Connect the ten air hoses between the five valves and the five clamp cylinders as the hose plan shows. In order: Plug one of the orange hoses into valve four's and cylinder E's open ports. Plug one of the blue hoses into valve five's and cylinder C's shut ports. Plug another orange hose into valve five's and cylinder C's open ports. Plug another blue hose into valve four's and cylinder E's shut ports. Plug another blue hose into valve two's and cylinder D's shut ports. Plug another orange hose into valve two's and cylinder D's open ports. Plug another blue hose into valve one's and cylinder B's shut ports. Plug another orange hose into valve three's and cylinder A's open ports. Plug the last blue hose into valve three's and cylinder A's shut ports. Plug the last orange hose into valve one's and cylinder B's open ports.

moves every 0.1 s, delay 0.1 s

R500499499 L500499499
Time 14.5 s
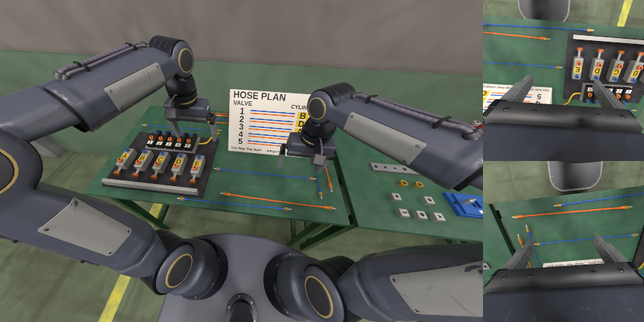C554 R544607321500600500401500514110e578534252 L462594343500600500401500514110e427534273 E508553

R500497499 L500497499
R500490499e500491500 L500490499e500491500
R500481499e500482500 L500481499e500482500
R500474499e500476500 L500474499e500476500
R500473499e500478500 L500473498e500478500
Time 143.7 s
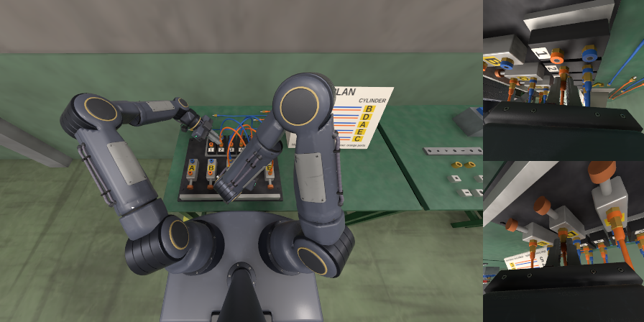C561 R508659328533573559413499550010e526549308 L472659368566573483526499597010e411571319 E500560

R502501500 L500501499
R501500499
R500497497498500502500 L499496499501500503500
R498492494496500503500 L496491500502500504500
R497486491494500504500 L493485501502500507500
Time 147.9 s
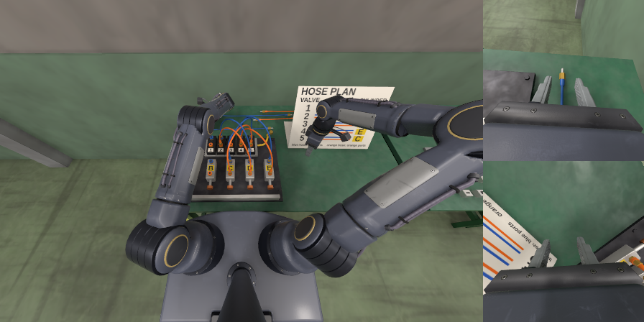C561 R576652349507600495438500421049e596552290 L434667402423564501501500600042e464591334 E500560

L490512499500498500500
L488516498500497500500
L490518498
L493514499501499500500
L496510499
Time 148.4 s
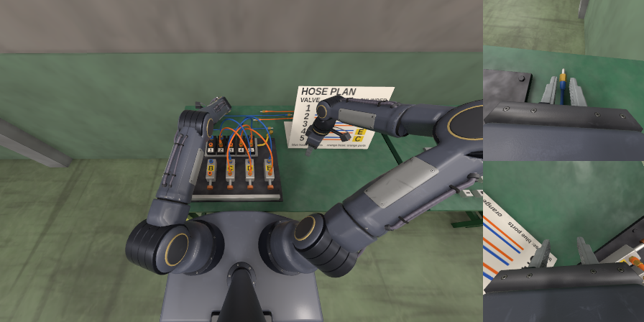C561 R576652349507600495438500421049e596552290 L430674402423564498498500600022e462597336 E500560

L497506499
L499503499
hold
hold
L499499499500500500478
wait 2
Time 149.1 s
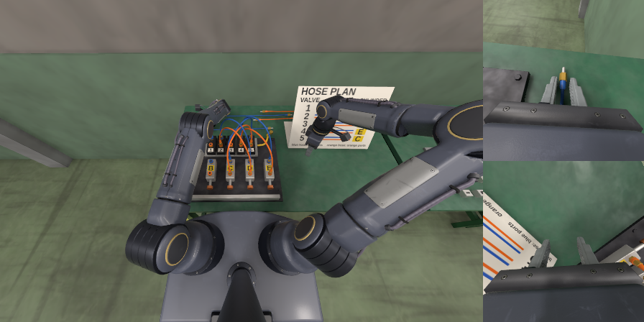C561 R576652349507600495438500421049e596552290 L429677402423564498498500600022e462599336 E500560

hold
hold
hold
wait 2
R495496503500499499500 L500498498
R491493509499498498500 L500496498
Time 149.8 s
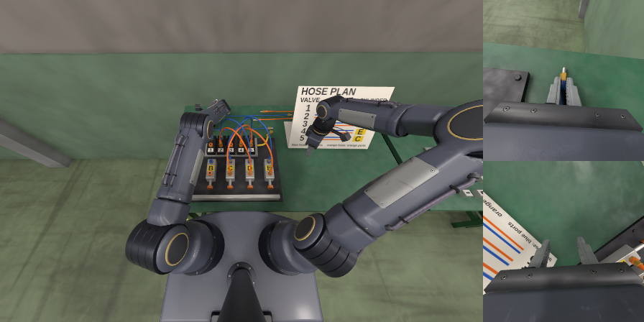C561 R576652349507600494438500421049e596552290 L429677402423564498498500600010e462599336 E500560

R485488517498495497500 L500492499500499499500
R480484524497493496500 L500488499
R472478534497491495500 L502483498500498498500
R467475541497490494500 L505480497500497497500
R463472544497489493500 L507478496500495495500
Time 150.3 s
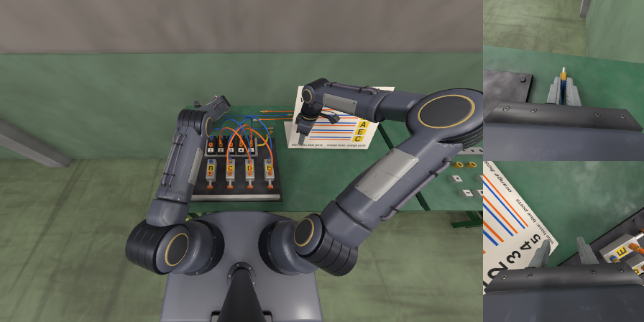C561 R566644362514599491448500415049e591555300 L430671402425566497496500600010e462596336 E500560

R462471546496488493500 L508477494501493494500
R461472545497488493500 L507478492501493491500
R461475544498487492500 L505480490501494488500
R458480542498485492500 L501482489502495486500
R455488539498483493500 L498485488502496484500
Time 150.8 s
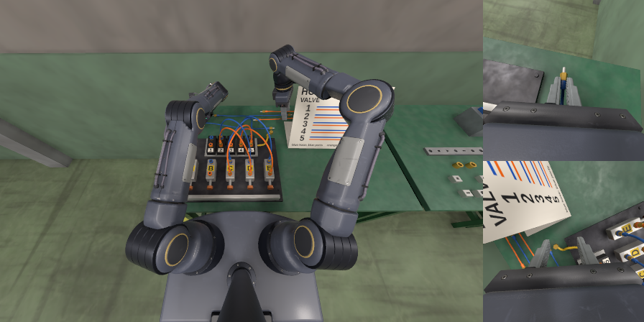C561 R546630386528595490468500405049e569564321 L434660399436577491485500599010e458586333 E500560

R451499534499480493500 L495488487502497483500
R449508529500478493500 L494489487503499482500
R450519522501478491500 L493490486503499482500
R455528515501479490500 L494490486503499482500
R464536509502482488500 L495490487503499482500
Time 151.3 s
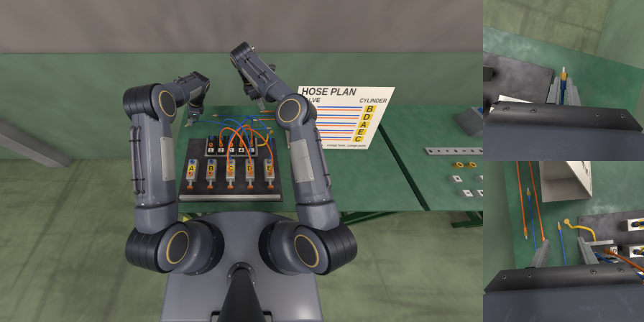C561 R521633401543590500502499400049e536581332 L432655392463592493482500598010e444569326 E500560

R473541504503486487500 L494489487504499482500
R486541499503492488500e482527502 L494490487504499483500
R496540496503496489500 L496490488503499484500
R504534495502499492500 L497491490502500486500
R506526496501500494500 L497493492502500489500
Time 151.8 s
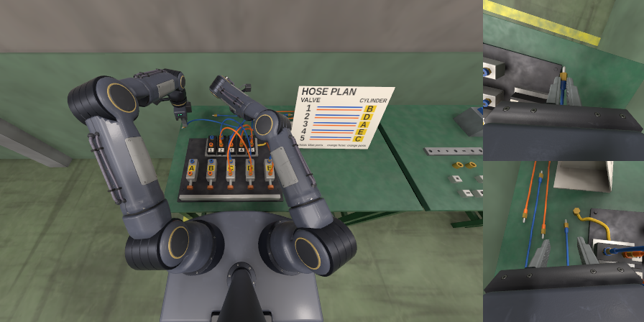C561 R511654402560579512520500402049e522594332 L429650387492600499480500598010e427559317 E500560

R506517498501500497500 L498495493502500492500
R505511499 L499496495501499494500
L500497497
L501498498500500499500
hold
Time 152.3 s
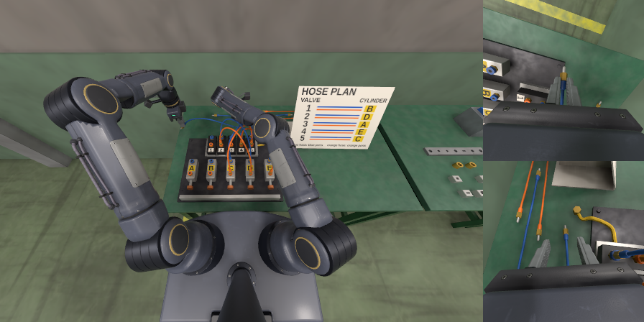C561 R513661402563576513520500402049e522598333 L427648384504600501480500598010e420557312 E500560

L501499499
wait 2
R502500498
R504500498 L502499499
hold
R502499498 L502499499
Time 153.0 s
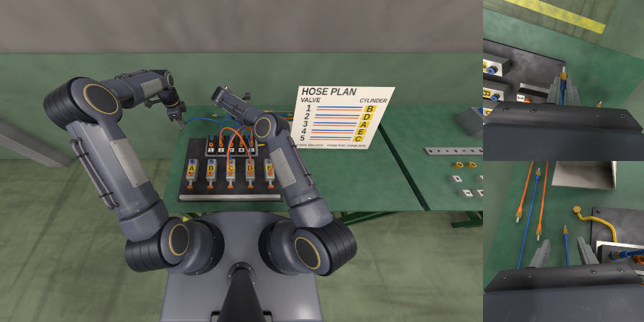C561 R514661402563576513520500402049e523598333 L428649384504600501480500598010e420557312 E500560

hold
hold
R504503499499500502473
R507507499499500504500
R511513499499500507500
R513518499499500509500
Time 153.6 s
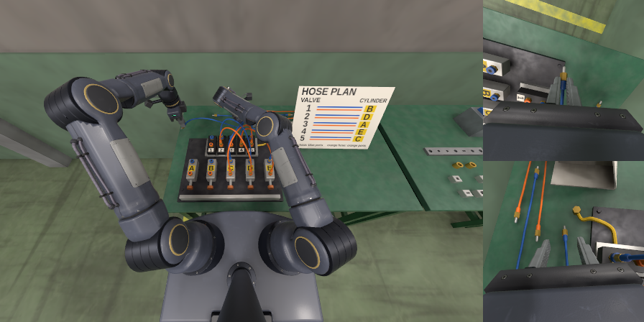C561 R515662402561578512520500402043e525597334 L428649384504600501480500598010e420557312 E500560

R515521500498500509500
R513520500498500508500
R509517500499500506500
R507514499
R504510498
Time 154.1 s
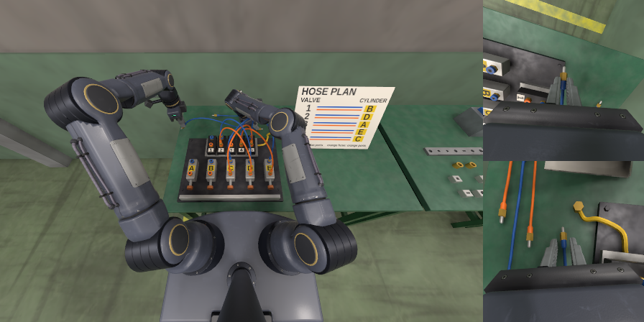C561 R521672402550586510520500402022e535597336 L428649384504600501480500598010e420557312 E500560

R502506499
hold
hold
hold
R501499499500500500478
hold
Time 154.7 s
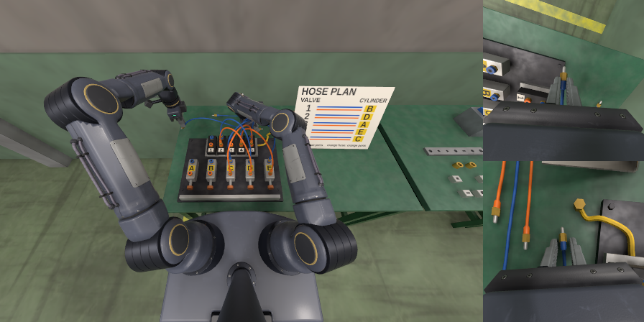C561 R521676403550586510520500402022e536598336 L428649384504600501480500598010e420557312 E500560

hold
hold
hold
hold
hold
hold
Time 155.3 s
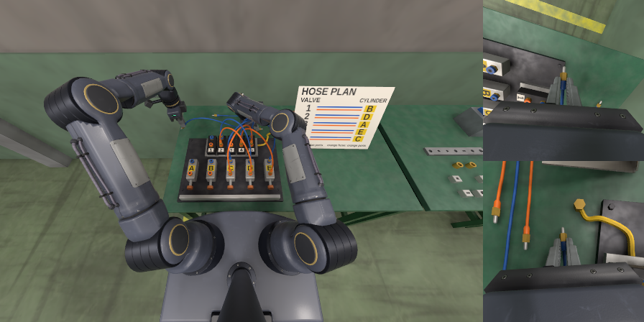C561 R521676403550586510520500402010e536598336 L428649384503600501480500598010e420557312 E500560

R501496499 L502496499500501500500
R501491499500500501500 L503493499500502499500
R498482500500500503500 L505487500501503499500
R495474501499500506500 L505483500501504498500
R491463502498500509500 L508477500501506497500
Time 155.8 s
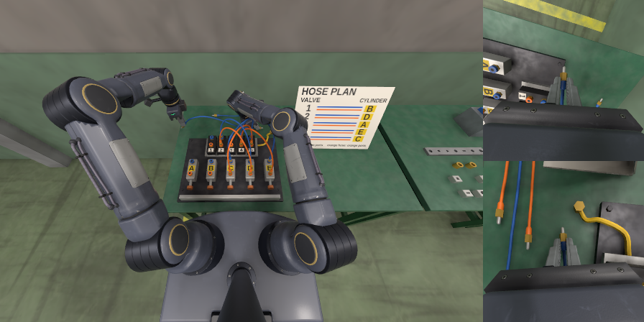C561 R521672403548587510520500402010e536596336 L429646384504600501482500598010e420557312 E500560

R488455502498501513500 L508474499500507497500
R483447500497505517500 L510471500500508497500
R480445495497509520500e507485497 L510470500500508496500
R477444487498513521500 L510470500500508496500
R477443479499518520500 L510470500500508496500
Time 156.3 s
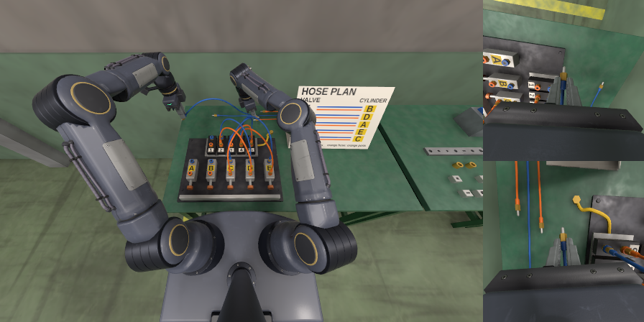C561 R513649403525597504514500401010e540586334 L433633385510599501495500600010e420554309 E500560

R477445471500522519500 L511470500500508497500
R477446466501526519500 L510470500500508497500
R477446462503528519500 L510470500500509496500
R478447461505529518500e536460472 L510470500500509496500
R477448461506529517500e532462468 L511471500499509496500
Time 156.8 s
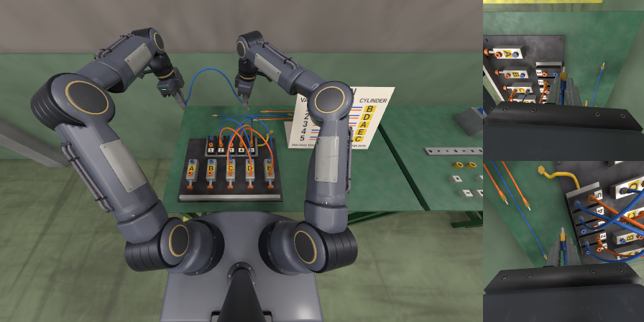C561 R501621389492600503473501404010e555567326 L437618386517599499510500600010e421553308 E500560

R475450461508529516500e525462464 L512473499499509496500
R474461461508528513500 L513482497499509495500
R474476462508525510500 L514492493499509494500
R472493462506523508500 L517504489498511492500
R471508461505522506500 L520515485497512491500
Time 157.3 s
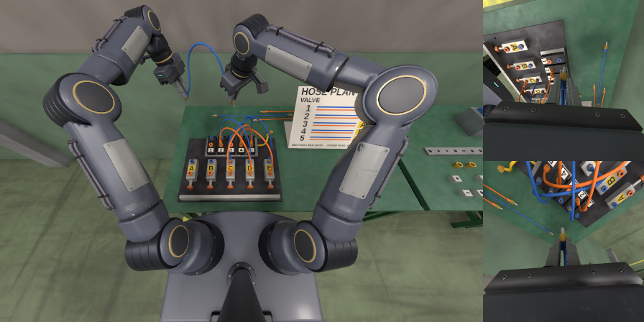C561 R488599370474593526430501428010e565548307 L443607385524597494526500597010e422554311 E500560

R470523460504521503500 L523527483496512489500
R469534459503519502500 L523535483495511487500
R470541462503518502500 L521541486493509486500
R472544465504516502500e464499501 L518542490493507486500
R477547472507513503500e463501502 L515542494493505486500
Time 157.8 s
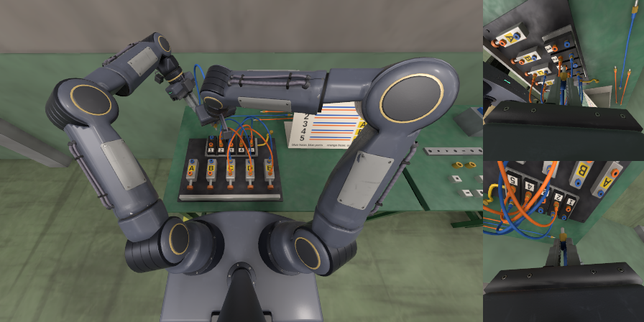C561 R472612350481589541409500458010e555540299 L454622378541589480545500589010e418559313 E500560

R483548480510510504500e462502501 L511538498494503487500
R489548488512507505500e461504501 L508536500494501489500
R494545494513504505500e462508503 L505532501495500491500
R498541497512502504500 L504527501496500493500
R500535499510501503500 L502522500498500495500
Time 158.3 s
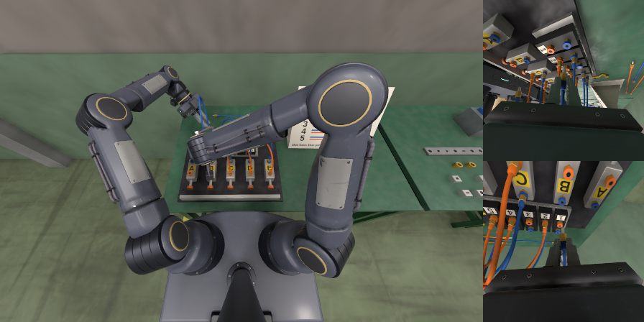C561 R464637342483579559404500473010e535542300 L460642377557575467549500587010e414575322 E500560

R500527500507500503500 L502517499499500497500
R501519500505500502500 L501513499499499498500
R501512500503500501500 L501509499
R501507500 L501506499
R501503499 L501502499500501500500
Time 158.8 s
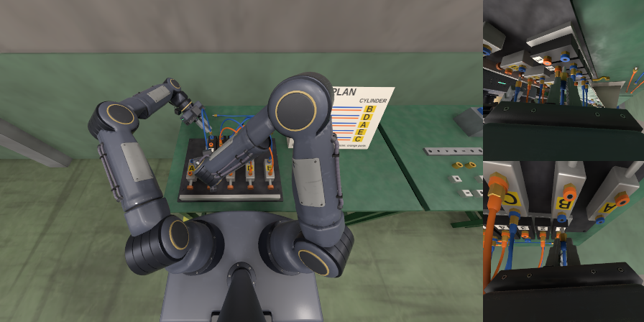C561 R464650342481571568404500473010e523547303 L460651378562570466549500587010e413582325 E500560

hold
L501499499500500500500
hold
hold
R501501500501500500500 L501501499
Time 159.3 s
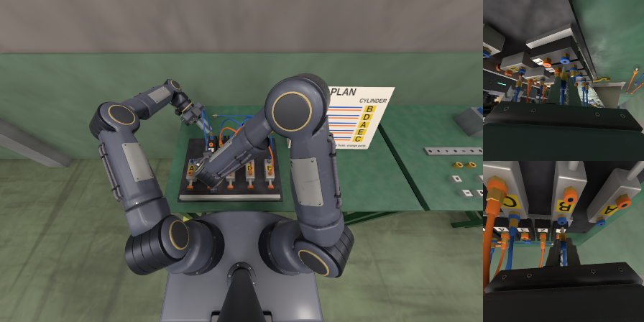C561 R464651342481571568404500473010e523548303 L460652378562570465549500587010e413583325 E500560

R501504500 L501504499
R501508500 L501507499
R501509500 L501509499500500499500
R501510500501500501500 L502510499
R501511499 L502511499500500500500
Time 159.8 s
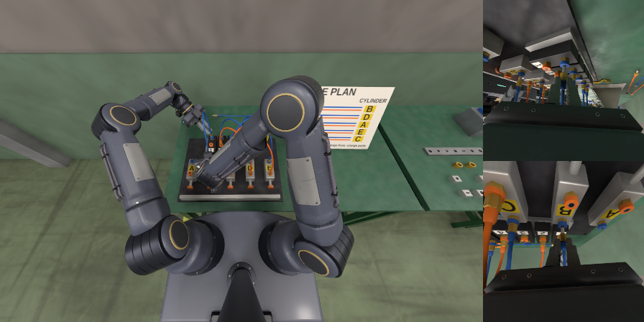C561 R464654342481570569404500473010e521550305 L460654378562570465549500587010e413585326 E500560

R501513499 L502513499
R501516499 L501516499
R501516499 L500516499
R501515500 L500517499
L501512499
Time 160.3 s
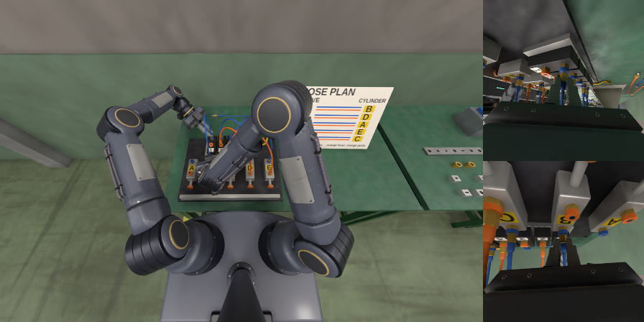C561 R463659343480568571404500473010e517554308 L460659379563569465549499587010e412588328 E500560

hold
hold
R500505501497500499514 L501507499500500503514
R500502501 L501503499
R500501501 L501502499
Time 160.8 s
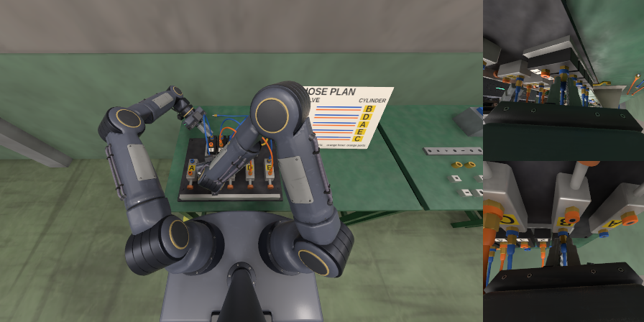C561 R463659342481568571403500474010e517554308 L460659379563569464549500587013e413589328 E500560

L501497499
R501499499498499500500 L499494499502500502500
R502495495498499500500 L496491500503500503500
R503492492496500499500 L493486502504500506500
R503490491495500498500 L491481504505500509500
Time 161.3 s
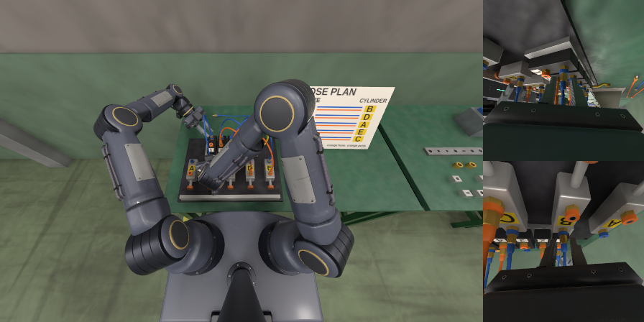C561 R464658341481571568404500473024e519553307 L459657378560572466549500587024e413586326 E500560

R503486489493500498500 L490471504507500513500
R504483488491500498500 L488461502509500516500
R504479489490501498500 L489450499511500519500
R502476490489500497500 L491445497511500520500
R500472493488500497500 L493440495512499521500
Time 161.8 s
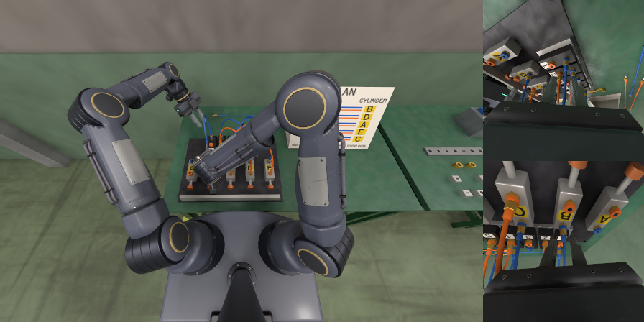C561 R465650336485581557403500474024e527546303 L453639380539590479549500587024e416568319 E500560

R500469495488500497500 L495441493511498521500
R502467497489499497500 L499448494510494519500
R505465498491498497500 L503458496508488517500
R509466499495497498500 L507473499505481514500
R513465500499496499500 L510483501503474512500
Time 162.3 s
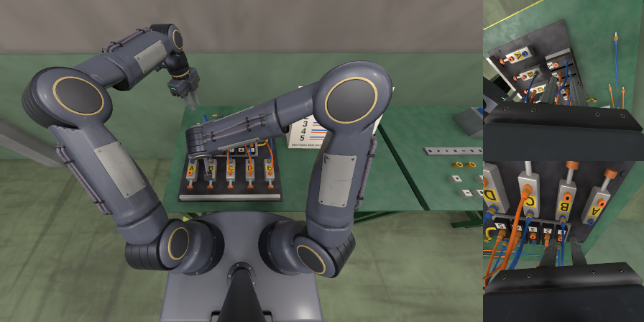C561 R466633335488591541404500472024e539542301 L451613378508600498538499592024e425548305 E500560

R518466500502495501500 L514495503501468509500
R521467501505495502500 L517503504501464506500
R522467501506494502500 L518508505500462505500
R522467500506494502500 L518509505499462504500
R523466501506494502500 L519509506499461504500
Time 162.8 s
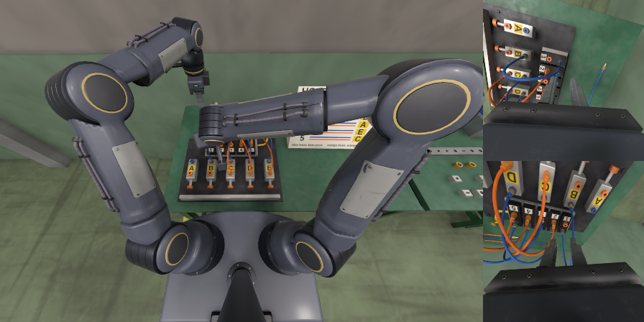C561 R475616335482588545407500463024e554536292 L459612380495600499479500598024e436546306 E500560

R523467501506494503500 L519508506499461504500
R523468501506494503500 L520508506498461504500
R524470500506495502500 L520509506497461503500
R525474500504497502500 L519509506497461502500
R528480500502498501500 L518509506497461502500
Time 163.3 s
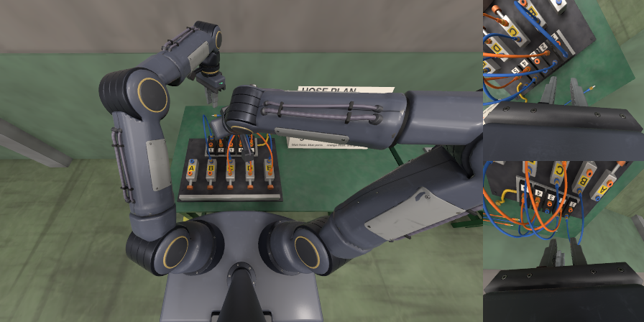C561 R487600336473582551411500454024e570532275 L468617384492599490421500562024e448552314 E500560

R531487501 L519508506496462502500
R534492501499501499500 L520508506496462501500
R538497501498504499500 L519509507496462500500
R540501500497505498500 L519509507496461500500
R539503500496505498500 L518508507496462499500
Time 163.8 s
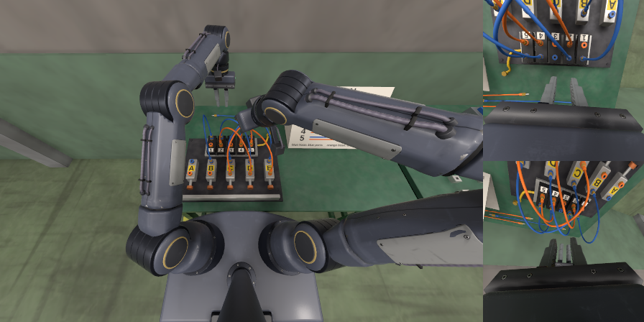C561 R504595337474582551410500455024e577532258 L478622388500598480400500497024e457564323 E500560

R540503500495505498500 L519508508496461499500
R539503500495505498500 L519509508496462498500
R541503500496505498500 L519509508496461498500
R539503500496504498500 L518508508497461497500
R540503499496505498518 L519508509498461496518
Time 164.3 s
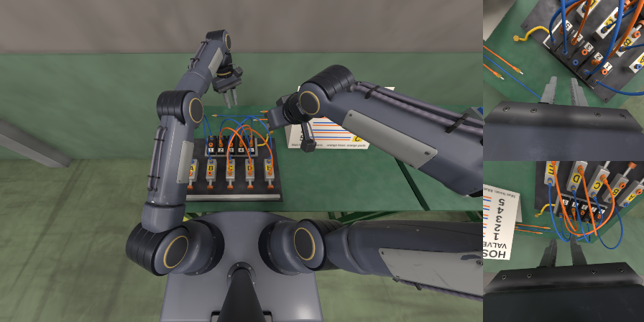C561 R525597338481586547407499463024e578533246 L489626393518596478425499434024e459574329 E500560

R539503500496505498500 L519510511498463495500
R540503500496505498500 L520514513497463493500
R540503501496505498500 L521519516497464490500
R539502500496505498500 L521523520498465486500
R540502500495505498500 L522529524499466482500
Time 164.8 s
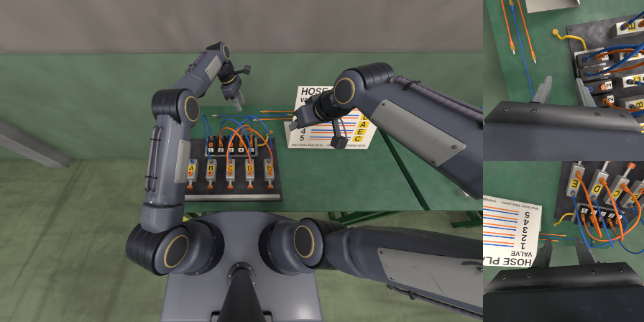C561 R546599338487590541404499471042e576533240 L499634400540592492481500402042e457573329 E500560

R540503500495505498500 L522534528500468480500
R540503501496505498500 L522538528503472479500
R539503500496504499500 L520539526505477481500
R538502500496504499500 L517539522505482484500
R537503500496504499500 L515537519505487487500
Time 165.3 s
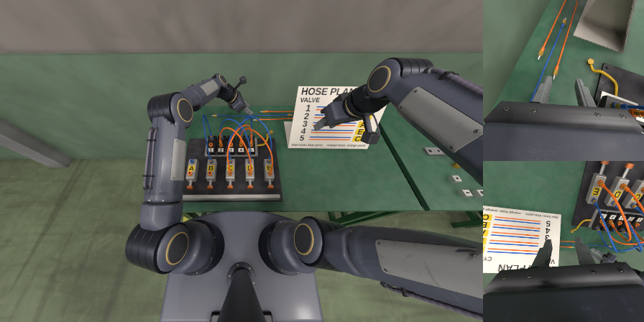C561 R567600339492594534402499479042e575533241 L511653414565573520531499405042e451578332 E500560

R531502500496504499500 L512531513504493492500
R525501500497504499500 L509523508503497496500
R518501499 L506516503502499498500
R511501499499501499500 L503510501
R505500499
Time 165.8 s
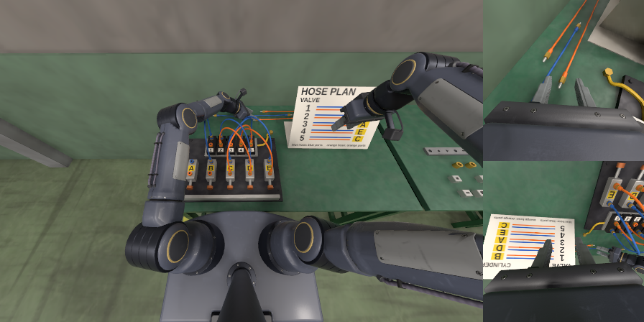C561 R580602339495595530401499484042e575532244 L516666419570565530540499408042e450591336 E500560

R501499499
hold
hold
L500500499
hold
R497499500
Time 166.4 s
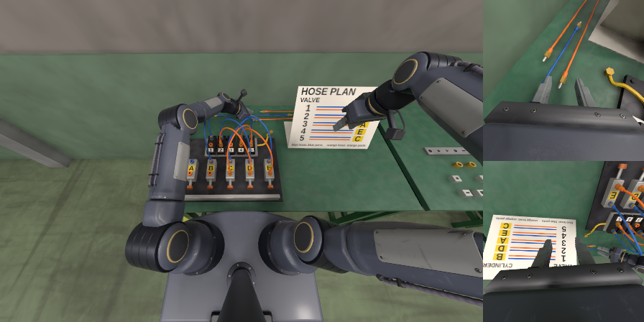C561 R581602339495595530401500485042e575532245 L516667419570565530540500408042e450592336 E500560

hold
hold
hold
L502502500500500500490
L505506502500499499500
L510512504
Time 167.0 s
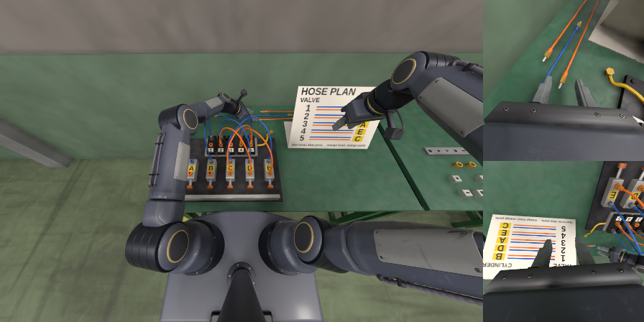C561 R581602340495595530401500484042e575532245 L516667420570565530540500408042e450593337 E500560

L512515505501498500500
L510516504
L507514502
L502510501
L501506500
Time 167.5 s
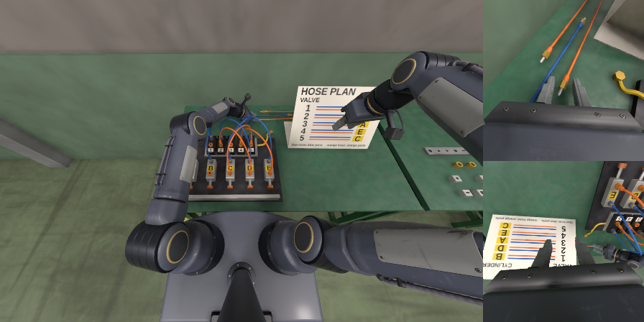C561 R581602340495595530401500485042e575532245 L521675422570564532541500409032e455601338 E500560

L499502500
hold
L499499499
L499499499500500499468
hold
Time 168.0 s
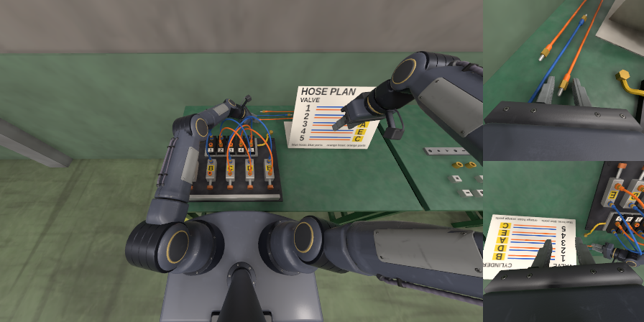C561 R581602340495595530401500485042e575532245 L522677422570564532542500409032e456603338 E500560

hold
hold
hold
hold
hold
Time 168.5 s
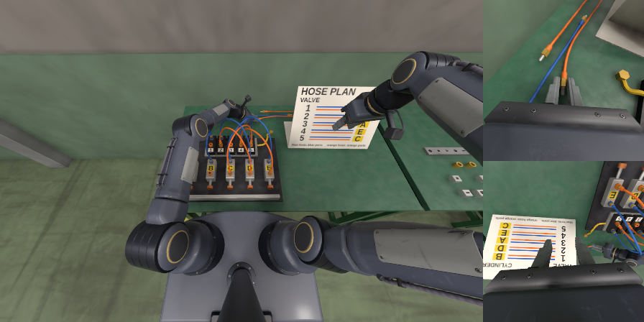C561 R581602340495595530401500485042e575532245 L522677422570564532542500409014e456604338 E500560

hold
hold
hold
L498499499
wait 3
R501503497498500500500 L499495499
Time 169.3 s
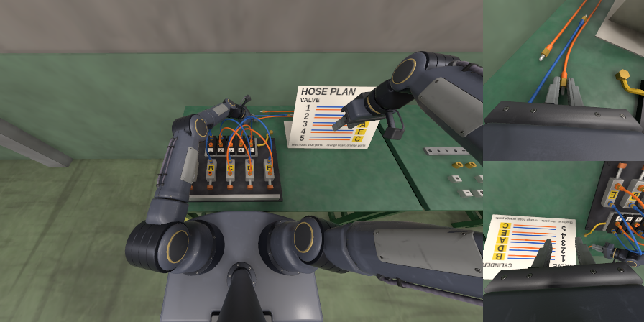C561 R581602340495595530401500485042e575532245 L521677422570564532541500409014e455604338 E500560

R503506495495499499500 L497491499500499501500
R505508493493499499500 L493484501499498502500
R505508493493498499500 L486478503498496504500
R505508493494498498500 L477470506497494507500
R504508494494498498500 L469463509495491509500
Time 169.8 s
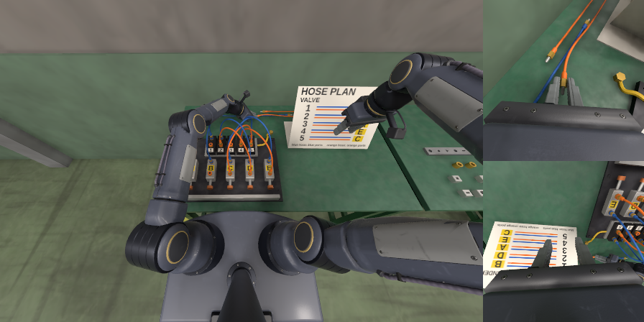C561 R583606337496598520402499482042e576532248 L518670423566567533545500411014e455598337 E500560

R502504495 L463461511493489511500
R501501498 L458462512493488512500
L460465511493489511500
R499499499 L467472509493491509500
L476480507495493507500
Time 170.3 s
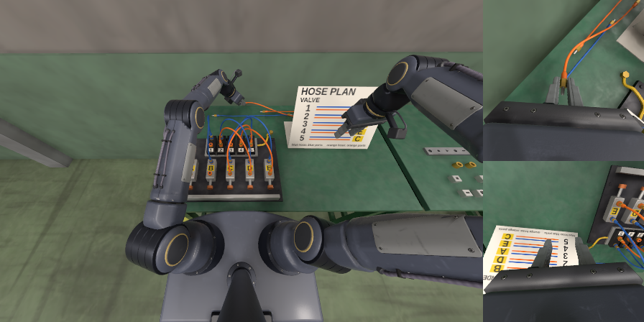C561 R584607336497599516402500481042e576532251 L499651429546582535561500421014e458585334 E500560

L485488504497496504500
L492493501498498502500
hold
hold
hold
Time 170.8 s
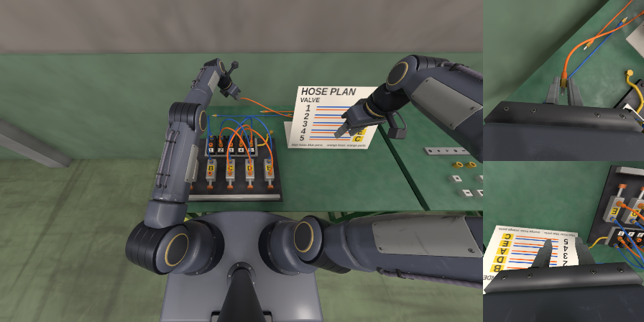C561 R584607336497599516402500481042e576532250 L493647431539586533565500424014e459588334 E500560

B499500500
B498501500
B497501500
hold
hold
hold
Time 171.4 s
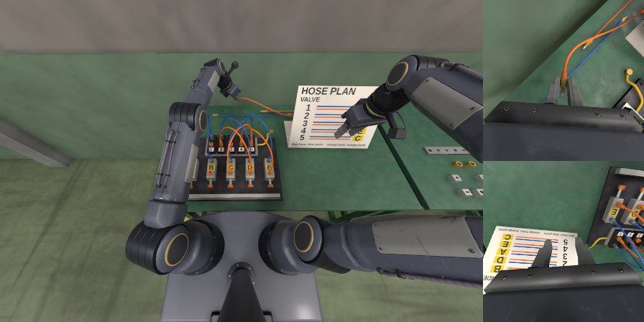C561 R584607336497599516402500481042e577532250 L493647431539586533565500424014e459588335 E500560

hold
hold
R497496499502501500500 L494501496501501499500
R494492501505502501500 L488503492502502498500
R492490502507502501500 L478507488503504497500
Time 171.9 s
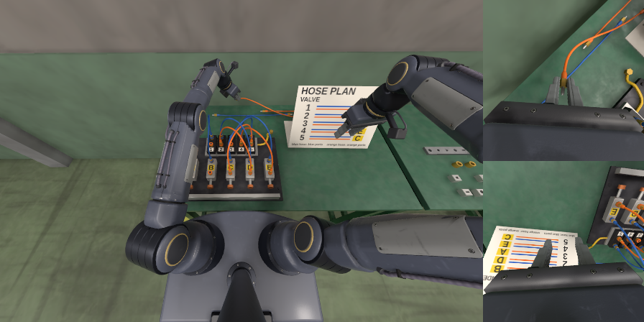C561 R584607336497598517402500482042e576532250 L493647431539586533565500424014e458587334 E500560

R492489503507502501500 L469510484503505496500
R492490504507501501500 L458515479504507495500
R494491505506501501500 L451517476504508494500
R496494502 L445519473504508493500
L444520472504509493500
